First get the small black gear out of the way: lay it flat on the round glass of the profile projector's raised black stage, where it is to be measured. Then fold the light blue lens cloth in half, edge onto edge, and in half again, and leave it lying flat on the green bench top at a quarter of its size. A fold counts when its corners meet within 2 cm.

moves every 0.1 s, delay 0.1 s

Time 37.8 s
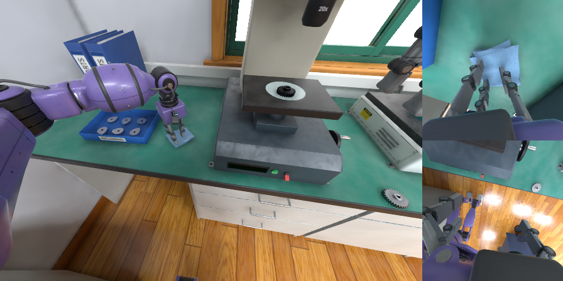C548 R582524289500600500599500483128e632498230 L464609362500600500583500556032e400541308

L495455498
L493451497
L492453496
L491460497
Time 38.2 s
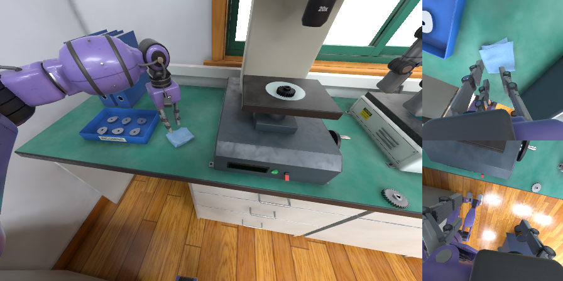C548 R582524289500600500599500483128e632498230 L462592361500600500583500556032e398533307

L492467497
L494476498
L497483499
L498491500
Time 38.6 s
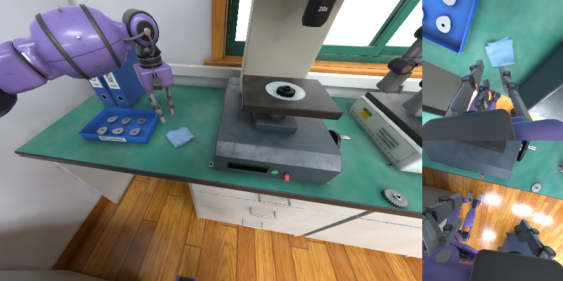C548 R582524289500600500599500483128e632498231 L459576359500600500583500556032e396527305

L499497500
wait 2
L500501500500500500540
L500500500500500500540
L500500500500500500540
L500500500500500500540
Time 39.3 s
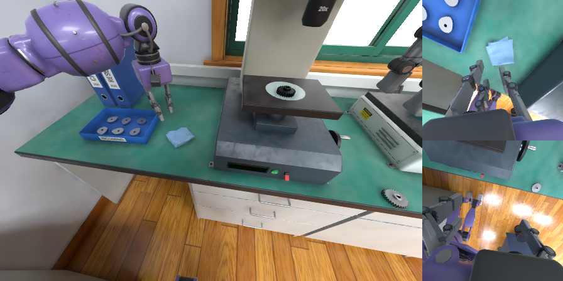C548 R582524289500600500599500483128e632498230 L458575359500600500583500556032e395526305

L500500500500500500540
L500500500500500500540
L500500500500500500540
L500500500500500500528
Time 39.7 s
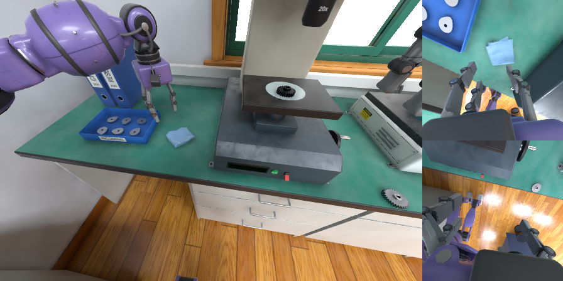C548 R582524289500600500599500483128e632498230 L458575359500600500583500556072e396526305

hold
hold
hold
hold
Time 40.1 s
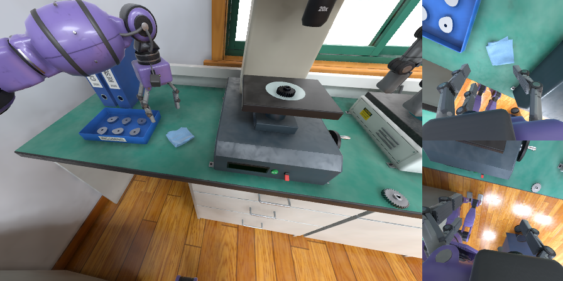C548 R582524289500600500599500483128e632498230 L458575359500600500583500556099e395526305

hold
hold
L502504502500493500460
L504508505500484500460e505500504
L505511508500476500460
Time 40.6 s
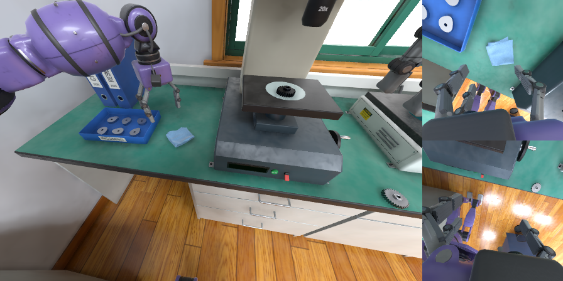C548 R582524289500600500599500483128e632498231 L459575360500600500581500559100e396527305

L507513510500471500500
L507516510500469500500
L507515510501468500462
L507515510501467500500
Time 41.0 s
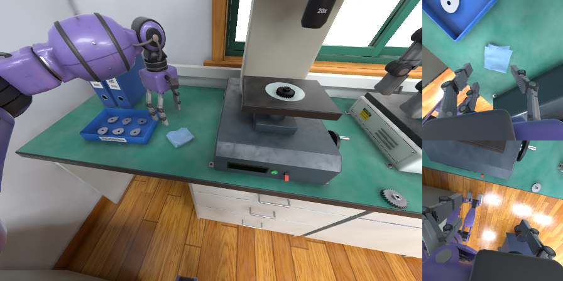C548 R582525289500600500599500483128e632498230 L461582364500600499549501587076e399530308

L508515511500467500500
L507515511500467500500
L507516510501467500500
L507516510501467500500
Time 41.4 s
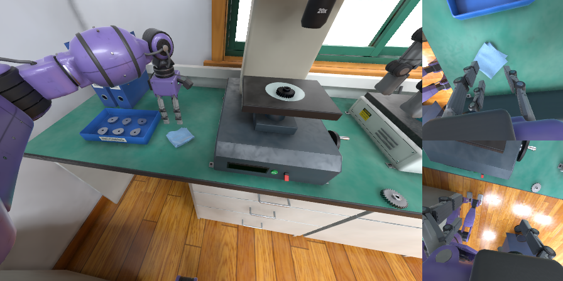C548 R582525289500600500599500483128e632498230 L465589369500600499500501600055e404534311

L508515510500467500500
L508515511500467500500
L508515511501467500500e510505506
L507515510501468500500
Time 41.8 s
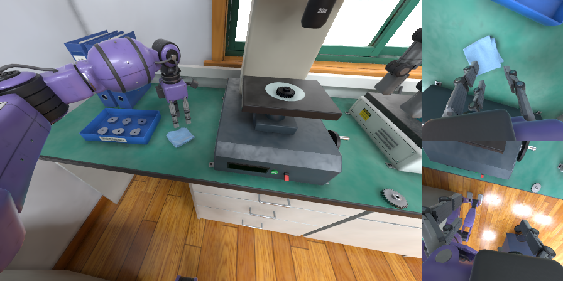C548 R582525289500600500599500483128e632498230 L468596373500600499450501587055e409538314

L506513510500469500500
L506512508500473500500
L505511507501477500500
L504509505501482500500
